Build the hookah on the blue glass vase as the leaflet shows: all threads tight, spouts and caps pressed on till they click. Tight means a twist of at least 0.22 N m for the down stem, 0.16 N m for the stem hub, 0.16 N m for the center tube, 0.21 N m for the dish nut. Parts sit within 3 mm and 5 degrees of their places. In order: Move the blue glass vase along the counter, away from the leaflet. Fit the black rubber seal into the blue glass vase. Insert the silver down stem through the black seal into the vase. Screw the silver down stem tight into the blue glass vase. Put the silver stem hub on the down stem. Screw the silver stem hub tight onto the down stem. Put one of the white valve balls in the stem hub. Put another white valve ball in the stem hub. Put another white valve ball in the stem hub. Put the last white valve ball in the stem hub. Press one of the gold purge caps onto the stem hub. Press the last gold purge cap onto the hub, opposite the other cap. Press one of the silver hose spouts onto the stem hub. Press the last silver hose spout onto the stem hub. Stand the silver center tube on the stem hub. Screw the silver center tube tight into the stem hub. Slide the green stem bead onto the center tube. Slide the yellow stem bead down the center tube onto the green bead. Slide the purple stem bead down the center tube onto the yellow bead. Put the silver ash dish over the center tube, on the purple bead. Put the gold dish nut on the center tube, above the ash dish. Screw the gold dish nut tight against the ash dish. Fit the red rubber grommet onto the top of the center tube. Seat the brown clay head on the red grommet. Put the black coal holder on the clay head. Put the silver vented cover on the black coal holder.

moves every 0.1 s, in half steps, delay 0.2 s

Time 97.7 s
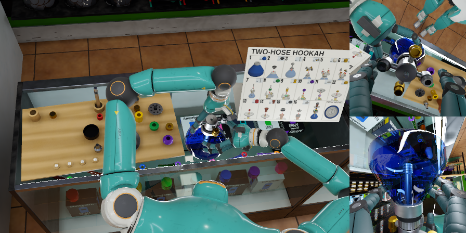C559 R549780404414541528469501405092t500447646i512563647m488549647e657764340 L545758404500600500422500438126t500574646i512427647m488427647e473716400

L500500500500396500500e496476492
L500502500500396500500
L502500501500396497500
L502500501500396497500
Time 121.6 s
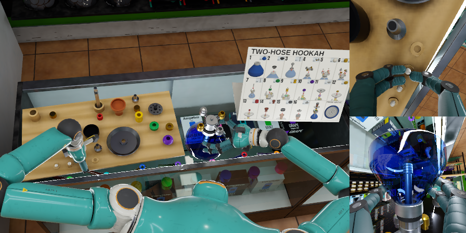C559 R549780404413541529469501405091t500448646i512563647m488549647e657764340 L434799380500600500552500415005t500512629i512489630m488489630e402713319

Lm500504501
L500498503t500498499i500502499m500500499
L507480504t500497499i500503499
L519460508m500499499
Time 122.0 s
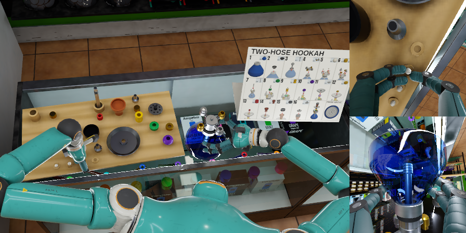C559 R549780404413541529469501405091t500448646i512563647m488549647e657764340 L434799380500600500552500415004t500512629i512489631m488494631e402713319

L543446514
L567440522
L585442523
L592448524
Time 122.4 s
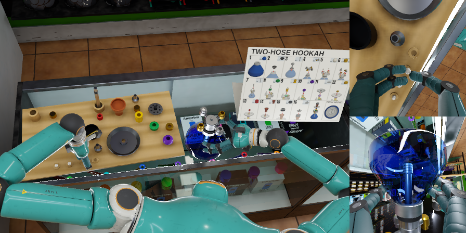C559 R549780404414541529469501405091t500448646i512563647m488549647e657764340 L439791381500600500552500415003t500511629i512489631m488493630e402713320

L596456522
L597460521498500499500
L598460519
L600460520e540504608
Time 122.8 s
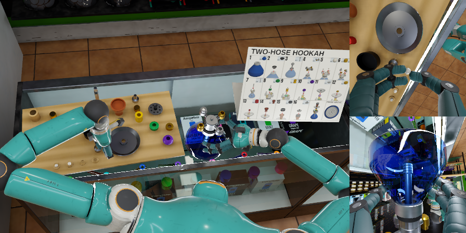C559 R549780404414541529469501405091t500448646i512563647m488549647e657764340 L458780386499600500552501414003t500511629i512489631m488493630e403715337

L600460520e551496607
L598458519e562490601
L598460516e571486593
L598460514
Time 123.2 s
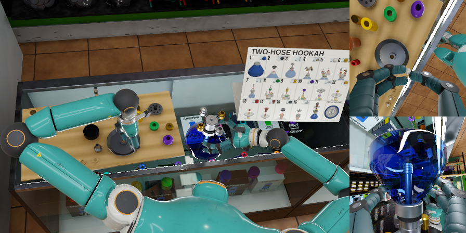C559 R549780404414541529469501405091t500448646i512563647m488549647e657764340 L480771390500600500552500414003t500511629i512489631m488493630e411716361

L599460512
L599460512
L599458509
L599460509e595472545
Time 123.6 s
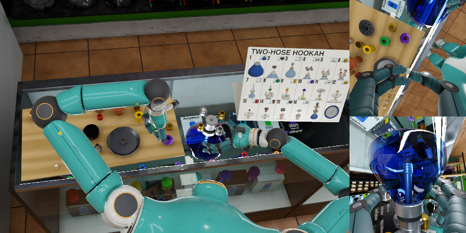C559 R549780404414541529469501405091t500448646i512563647m488549647e657764340 L501762393499600500552500415003t500511629i512489631m488493630e429712380

L601470513e597474536
L598480516
L579496514
L556512510
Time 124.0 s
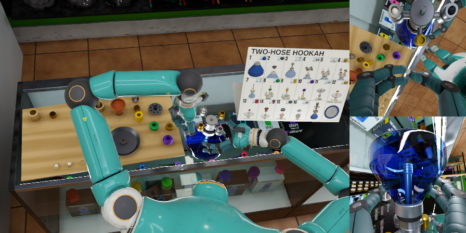C559 R549780404414541529469501405091t500448646i512563647m488549647e657764340 L523753395499600500552500414003t500511629i512489631m488493630e450707391

L529510506
L507504504
hold
hold
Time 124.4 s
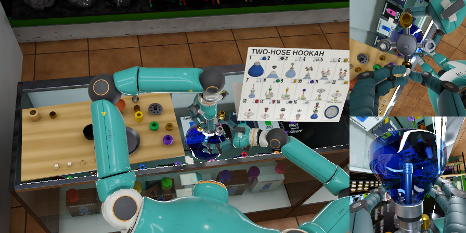C559 R549780404413541529469501405091t500448646i512563647m488549647e657764340 L536754397499600500552500414003t500511629i512489631m488493630e463707395

L497506503
L493512505
L495514503
L499514502
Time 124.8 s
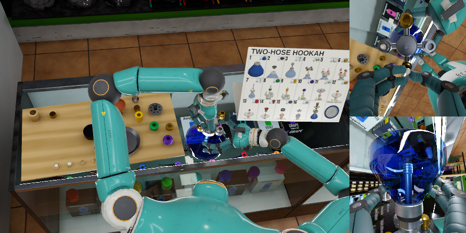C559 R549780404414541529469501405091t500448646i512563647m488549647e657764340 L536754397500600500552500414003t500511629i512489631m488493630e463707395

hold
hold
hold
Lt500499500i500502499
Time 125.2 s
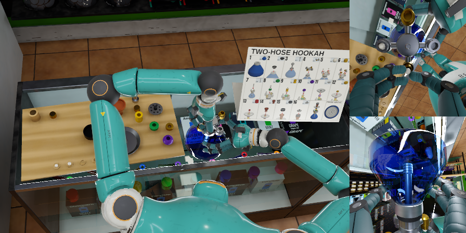C559 R549780404414541529469501405091t500448646i512563647m488549647e657764340 L535756398500600500552500414003t500511629i512489631m488493630e462708395

Lt500501500i500501500
Lt500502500i500498500m500498500
Lt500503500i500497500m500497500
Lt500504500i500495500m500496500
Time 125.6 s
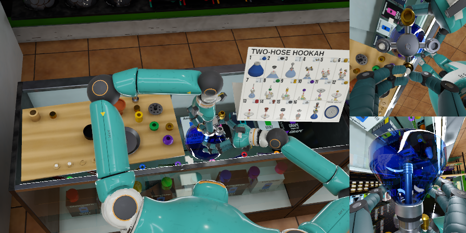C559 R549780404414541529469501405091t500448646i512563647m488549647e657764340 L535756398500600500552500414003t500511630i512489631m488493630e462708395

Lt500502500i500497500m500495501
Lm500495501
hold
L492494501i500501499
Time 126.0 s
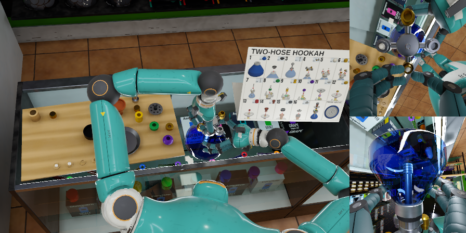C559 R549780404413541529469501405091t500448646i512563647m488549647e657764340 L535756398500600500552500414010t500515630i512485631m488489630e462708395

L476482498
L448480493
L420494490
L402510489e404506465
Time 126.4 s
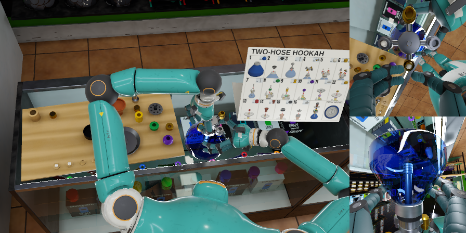C559 R549780404413541529469501405091t500448646i512563647m488549647e657764340 L533755397500600500552500414012t500515630i512486631m488486631e460708394

L400522489e401512457
L401530491e405520452
L401532494500500500500e407522443
L401534494e413520436
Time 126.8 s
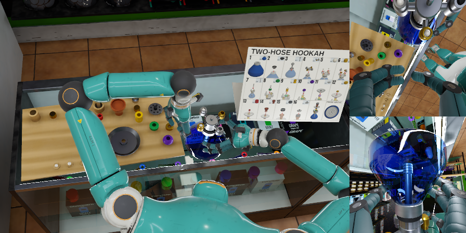C559 R549780404413541529469501405091t500448646i512563647m488549647e657764340 L514756395500600500552500414012t500515630i512486630m488486631e441709387

L401532494e416516425
L403532492
L402534489
L402534486
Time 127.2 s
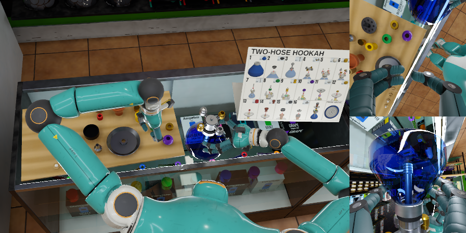C559 R549780404413541529469501405091t500448646i512563647m488549647e657764340 L492763393501600500552500414012t500515630i512486630m488486631e421713373

L402534484
L403532479
L404532478
L404532478
